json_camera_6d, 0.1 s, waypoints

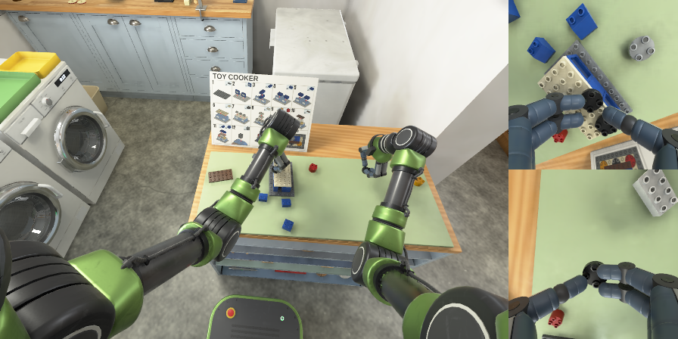R 409 -1 843, -1 57 82, 28 79 -54, 11, tips 0 -15 130, 12 13 131, -12 13 131. L 76 -13 861, 19 65 74, -66 -47 58, 19, tips 0 19 129, 12 -17 131, -12 -17 131. Base. Camera 793, 0 -56 -83
{"right": {"position": [0.409, -0.001, 0.843], "rotation": [0.959, -0.230, 0.165, 0.283, 0.791, -0.543], "gripper": 0.011, "thumb": [0.000, -0.015, 0.130], "index": [0.012, 0.013, 0.131], "middle": [-0.012, 0.013, 0.131]}, "left": {"position": [0.076, -0.013, 0.861], "rotation": [-0.723, 0.600, -0.341, -0.664, -0.471, 0.580], "gripper": 0.019, "thumb": [0.000, 0.019, 0.129], "index": [0.012, -0.017, 0.131], "middle": [-0.012, -0.017, 0.131]}, "base": [0.000, 0.000, 0.000]}

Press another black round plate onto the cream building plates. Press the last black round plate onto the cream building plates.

{"right": {"position": [0.409, -0.001, 0.843], "rotation": [0.962, -0.225, 0.152, 0.272, 0.796, -0.541], "gripper": 0.000, "thumb": [0.000, -0.012, 0.128], "index": [0.012, 0.009, 0.129], "middle": [-0.012, 0.009, 0.129]}, "left": {"position": [0.078, -0.009, 0.868], "rotation": [-0.731, 0.576, -0.366, -0.664, -0.475, 0.577], "gripper": 0.019, "thumb": [0.000, 0.019, 0.129], "index": [0.012, -0.018, 0.131], "middle": [-0.012, -0.018, 0.131]}, "base": [0.000, 0.000, 0.000]}
